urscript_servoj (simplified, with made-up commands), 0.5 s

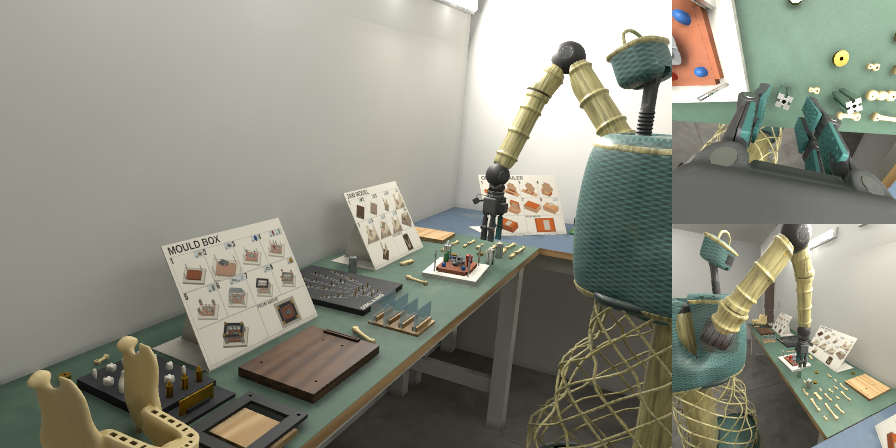R joints 146 11 14 132 -47 -24 58, 542 -163 975, 0 0 -100, -12 -99 0, 44. Torso joints 683. Base. Camera -273 1917 1487, 58 -78 -22, -79 -61 4
servoj([2.5526, 0.1925, 0.2493, 2.3011, -0.8169, -0.4113, 1.0036])
rq_move(156)
set_torso([0.683])
set_base([0.000, 0.000, 0.0000])

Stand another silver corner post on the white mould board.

servoj([2.5303, 0.1730, 0.2312, 2.3060, -0.8347, -0.3747, 1.0174])
set_base([0.000, 0.000, 0.0004])
